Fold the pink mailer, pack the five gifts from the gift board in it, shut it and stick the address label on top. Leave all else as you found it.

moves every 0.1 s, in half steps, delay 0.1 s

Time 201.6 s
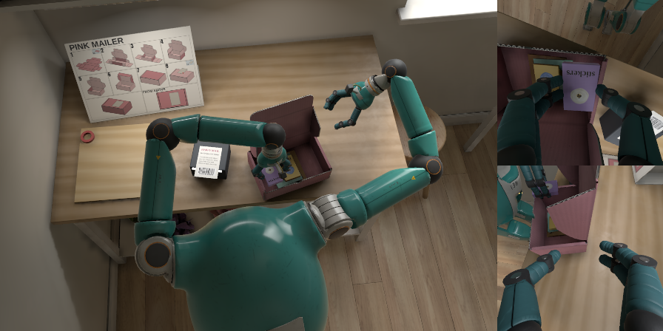C564 R561827453433572481472500596058t500462645i512537647m488537647e620810397 L514843413499600499407499463045t500531645i512468647m488468647e440780410

L572528560501504499500
L542558548
L515582532
L500566516e498530504
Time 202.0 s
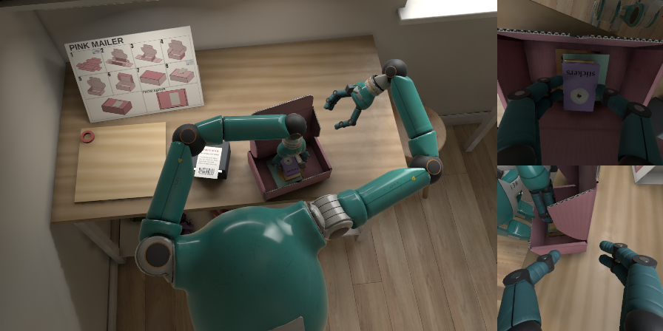C564 R561827453433572481472500596058t500462645i512537647m488537647e620810397 L525854423499600499406499465045t500531645i512468647m488468647e452790409

L498532504e497514503
L500510500501500499500e496504501
Lt500493499i500505499m500505499
Lt500498500i500502500m500502500
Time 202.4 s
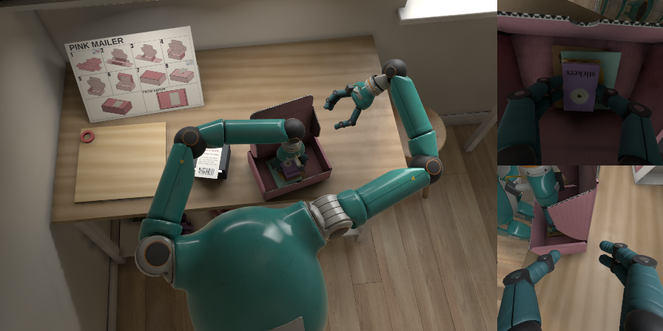C564 R560827453433572481472500596058t500462645i512537647m488537647e620810397 L525858423500600500406501465046t500531645i512469647m488469647e451791410

Lt500501500i500499500m500499500
Lt500502500i500498500m500497500
Lt500503500i500496500m500496500
Lt500504500i500495500m500495500
Lt500505500
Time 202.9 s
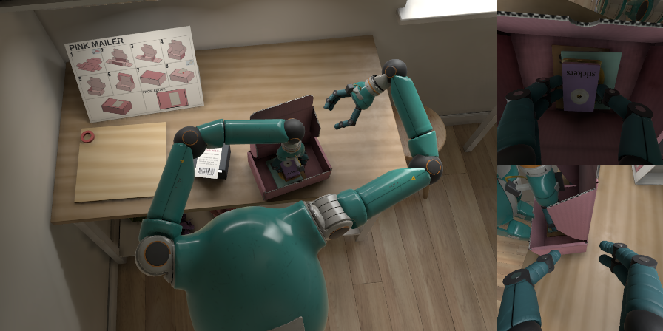C564 R561827453433572481472500596058t500462645i512537647m488537647e620811397 L525859423500600500406500465051t500534646i512466647m488466647e451791410

hold
hold
hold
L499492499
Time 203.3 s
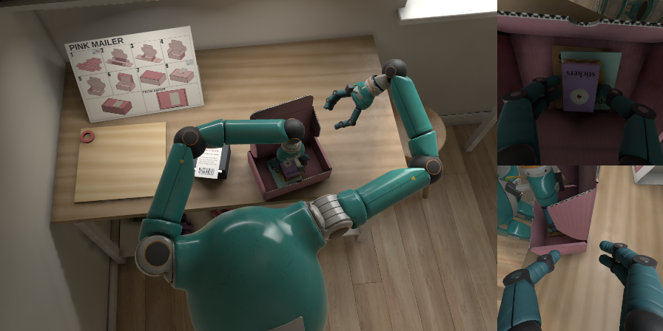C564 R561827453433572481472500596058t500462645i512537647m488537647e620811397 L525859423500600500406500465059t500538646i512463647m488463647e451791410

L498456491
L494420481
L472422466
L446444451e442456501
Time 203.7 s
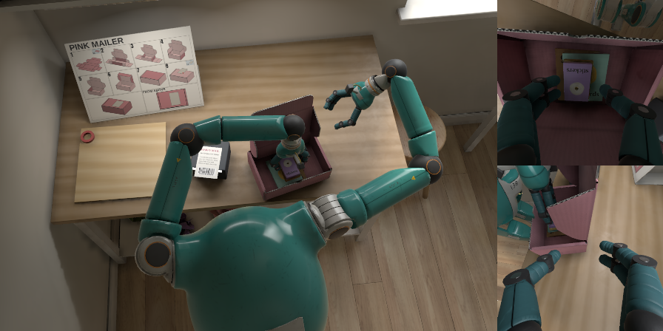C564 R561827453433572481472500596058t500462645i512537647m488537647e620811397 L522846419501600500406501465059t500538646i512463647m488463647e448784409

L425472446e422468502
L413494447e411482502
L407502449
L407502452
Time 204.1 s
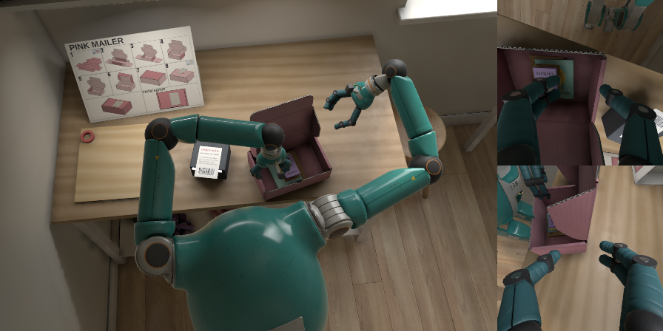C564 R561827453433572481472500596058t500462645i512537647m488537647e620811397 L501842406501600501406501465059t500538646i512463647m488463647e429779409

L403502460
L398502470
L397502487
L396504504e397506466
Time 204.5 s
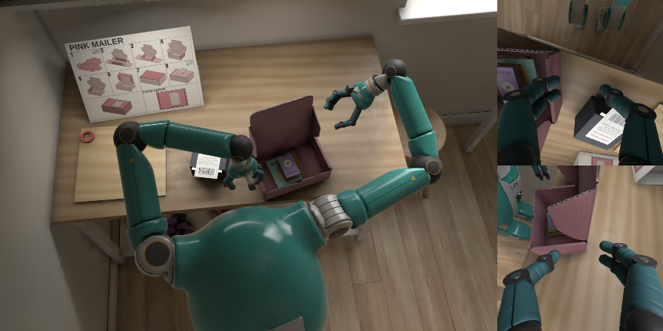C564 R561827453433572481472500596058t500462645i512537647m488537647e620811397 L482842401501600501406501465059t500538646i512463647m488463647e407780406

L398506521e396510458
L399506534e401512452
L400504541
L404502542
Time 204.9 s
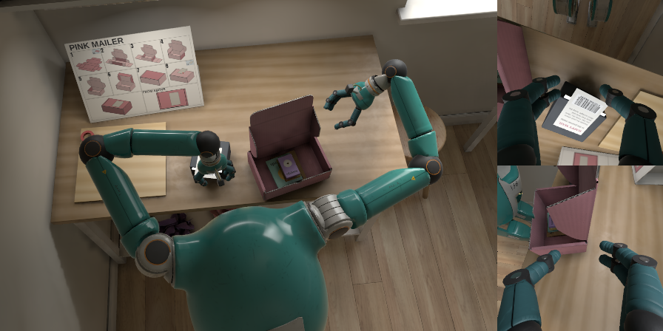C564 R561827453433572481472500596058t500462645i512537647m488537647e620811397 L457843408501600500406501465059t500538646i512463647m488463647e386782395

L402504544500500500500
L402502544
L404502542
L403502541
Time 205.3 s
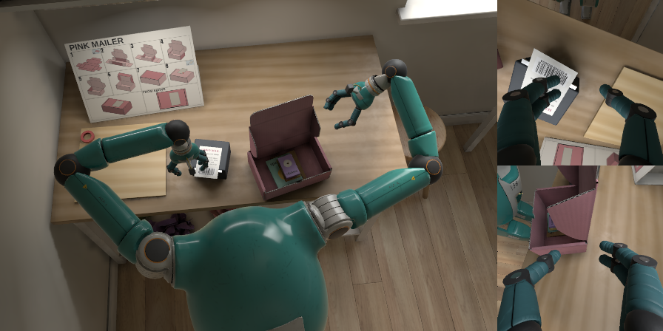C564 R561827453433572481472500596058t500462645i512537647m488537647e620811397 L438844417501600500406501465059t500538646i512463647m488463647e371786383

L404504540e461504449
L404504540e469502456
L404506542e475504463
L405506544e479504468
